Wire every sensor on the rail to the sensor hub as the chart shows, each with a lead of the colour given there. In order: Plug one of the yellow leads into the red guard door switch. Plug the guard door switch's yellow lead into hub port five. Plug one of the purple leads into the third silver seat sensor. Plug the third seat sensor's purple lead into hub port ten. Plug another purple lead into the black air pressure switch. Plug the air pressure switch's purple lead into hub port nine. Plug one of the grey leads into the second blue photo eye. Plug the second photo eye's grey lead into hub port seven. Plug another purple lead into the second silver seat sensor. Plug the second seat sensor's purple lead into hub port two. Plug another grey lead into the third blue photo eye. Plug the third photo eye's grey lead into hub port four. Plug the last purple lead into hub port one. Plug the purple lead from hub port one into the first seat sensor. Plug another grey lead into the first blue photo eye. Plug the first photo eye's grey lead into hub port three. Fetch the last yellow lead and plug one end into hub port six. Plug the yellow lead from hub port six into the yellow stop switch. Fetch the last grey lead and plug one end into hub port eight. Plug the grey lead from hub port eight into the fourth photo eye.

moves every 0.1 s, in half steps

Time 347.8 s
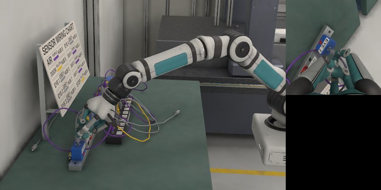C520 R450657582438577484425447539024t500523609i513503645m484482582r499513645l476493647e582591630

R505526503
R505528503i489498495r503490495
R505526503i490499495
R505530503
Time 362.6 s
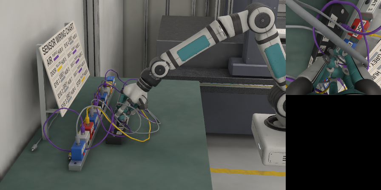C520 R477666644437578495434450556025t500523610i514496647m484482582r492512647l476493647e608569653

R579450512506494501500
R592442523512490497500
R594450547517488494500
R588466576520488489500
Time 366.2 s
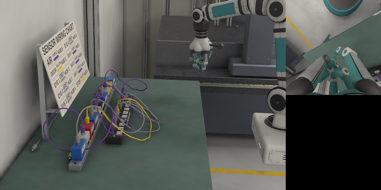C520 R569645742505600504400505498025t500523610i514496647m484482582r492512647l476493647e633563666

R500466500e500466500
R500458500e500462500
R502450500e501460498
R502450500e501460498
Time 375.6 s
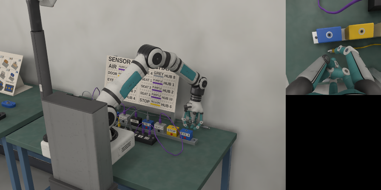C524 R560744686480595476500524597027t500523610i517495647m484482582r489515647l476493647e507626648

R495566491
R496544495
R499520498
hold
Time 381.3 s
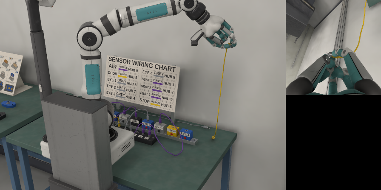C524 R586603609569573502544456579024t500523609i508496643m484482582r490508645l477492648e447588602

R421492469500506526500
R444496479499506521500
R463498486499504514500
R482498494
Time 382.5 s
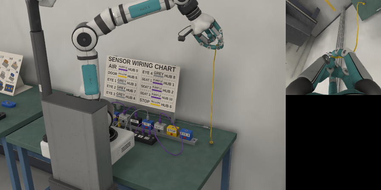C524 R574602605559581499552463577024t500523610i508496643m484482582r490508645l477492648e443588602

hold
hold
hold
hold
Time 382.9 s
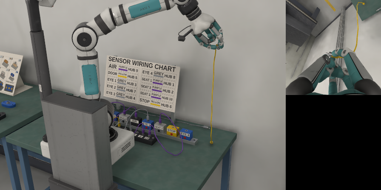C524 R574602605559581499552463577024t500523609i508496643m484482582r490508645l477492648e443588602

hold
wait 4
B499501500
B494503500
B485507500
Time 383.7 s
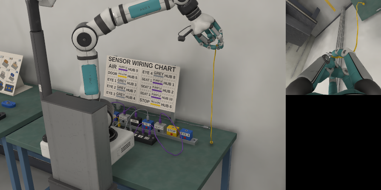C524 R574602605559581499552463577024t500523610i508496643m484482581r490508645l477492648e442588601

B475512500
B466517500
B459521500
R494498499 B453523500
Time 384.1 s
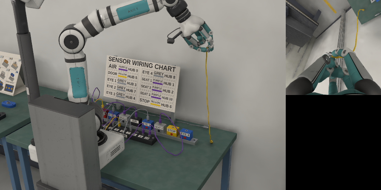C524 R560602596559581499552463577024t500523609i508496643m484482582r490508645l477492648e428588593

B448525500
B445527501
B443529501
B443529500
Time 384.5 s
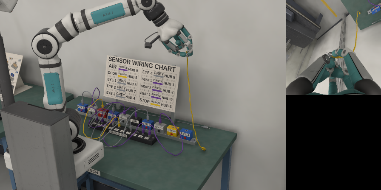C524 R538602582559581500552463577024t500523610i508496643m484482581r490508645l477492648e406588579

B444528500
B447526500
B452523500
B458520500
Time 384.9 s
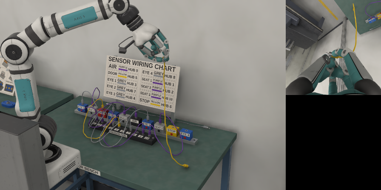C524 R515602568559581500552463577024t500523609i508496643m484482582r490508645l477492648e384588565

B465517500
B474513500
B483509500
B492504500
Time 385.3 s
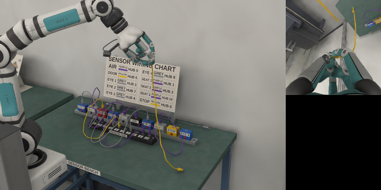C524 R503602560559581500552463577024t500523610i508496643m484482582r490508645l477492648e373588558

hold
hold
hold
hold
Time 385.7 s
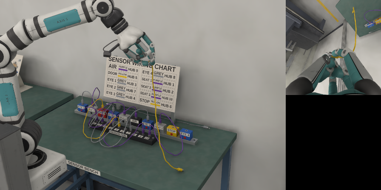C524 R504602561559581500552463577024t500523609i508496643m484482582r490508645l477492648e372588557

hold
R500502500
R500510500e500510500
R500522500e500524500
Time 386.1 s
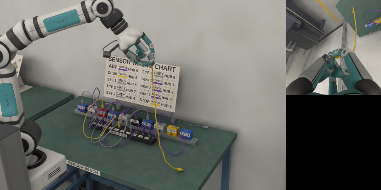C524 R504603561559581500552463577024t500523610i508496643m484482582r490508645l477492648e372589557

R500532500e500534500
R502540499e500538500
R502548499e497540500
R500548500e497540500
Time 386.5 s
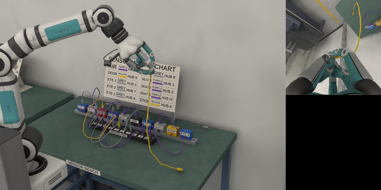C524 R504612560559581500552463577024t500523609i508496643m484482582r490508645l477492648e372597557

R500542500e497540500
R500536500e500540500
R500538500e500540500
R500540500e500540500
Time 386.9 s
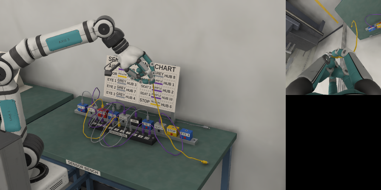C524 R504622561559581500552463577024t500523610i508496643m484482582r490508645l477492648e371606557

R502538499e500540500
R500538497e500540500
R499542498e500540500
R500538500e500540500
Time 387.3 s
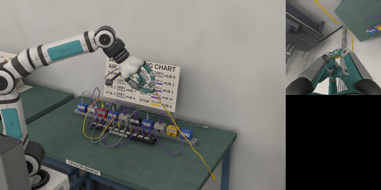C524 R504631560559581500552463577024t500523610i508496643m484482581r490508645l477492648e371614557

R500536500e500540500
R500538500e500540500
R500540500e500540500
R500538500e500540500
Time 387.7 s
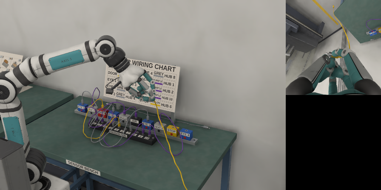C524 R504638561559581500552463577024t500523609i508496643m484482582r490508645l477492648e371623557

R500538500e500540500
R500538500e500540500
R502536499e503540500
R502528499e506540501
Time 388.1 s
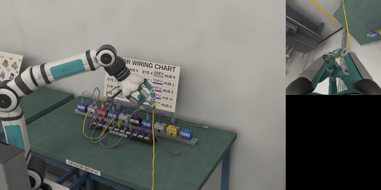C524 R504648561559581500552463577024t500523610i508496643m484482581r490508645l477492648e372632557

R500516500e503526500
hold
hold
hold
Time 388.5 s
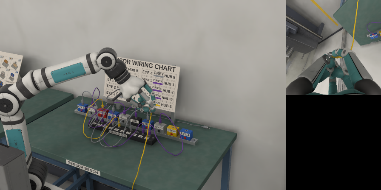C524 R504650561559581500552463577024t500523609i508496643m484482582r490508645l477492648e372635557

hold
hold
hold
hold
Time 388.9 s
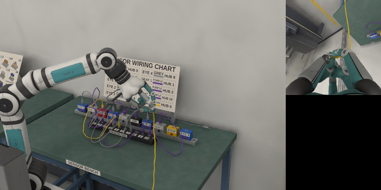C524 R504650561559581500552463577024t500523610i508496643m484482582r490508645l477492648e372635557

hold
hold
hold
hold
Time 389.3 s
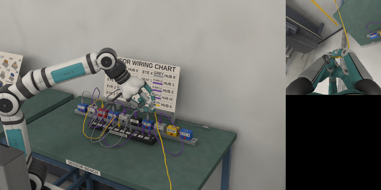C524 R504650561559581500552463577024t500523609i508496643m484482582r490508645l477492648e372635557

hold
hold
hold
hold
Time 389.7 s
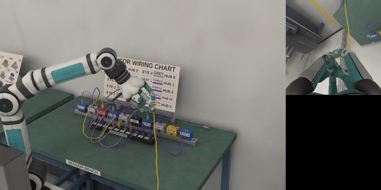C524 R504650561559581500552463577024t500523610i508496643m484482582r490508645l477492648e372635557

hold
hold
hold
hold
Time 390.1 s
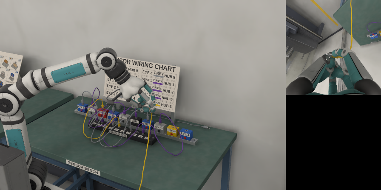C524 R504650561559581500552463577024t500523609i508496643m484482582r490508645l477492648e372635557

hold
hold
hold
hold
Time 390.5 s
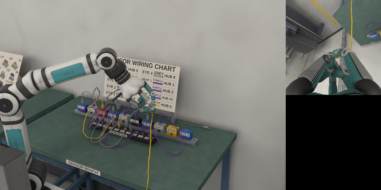C524 R504650561559581500552463577024t500523610i508496643m484482582r490508645l477492648e372635557

hold
hold
hold
hold
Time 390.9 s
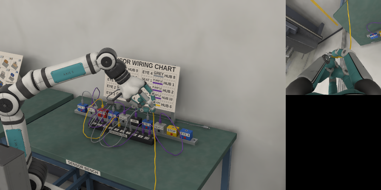C524 R504650561559581500552463577024t500523610i508496643m484482581r490508645l477492648e372635557

hold
hold
hold
hold
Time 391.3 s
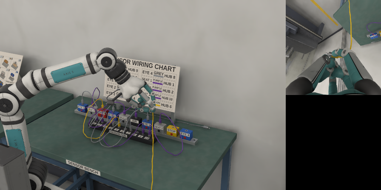C524 R504650561559581500552463577024t500523609i508496643m484482582r490508645l477492648e372635557

hold
hold
hold
hold
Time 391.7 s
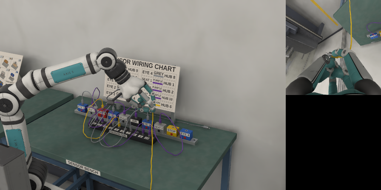C524 R504650561559581500552463577024t500523610i508496643m484482581r490508645l477492648e372635557

hold
hold
hold
hold
